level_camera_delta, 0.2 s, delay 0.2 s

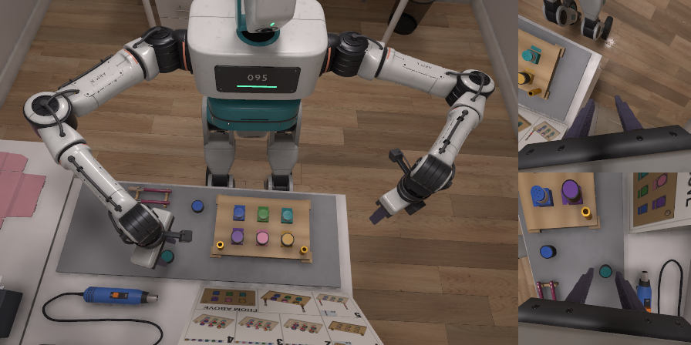R -207 913 198, 0 100 0, -25 0 -97, 52. L 380 858 295, 0 100 0, 86 0 51, 49. Base. Camera 989, 4 90 43, 100 -5 0

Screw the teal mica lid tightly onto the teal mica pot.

R491531499500491501500 L500501500500500500500 B500500500
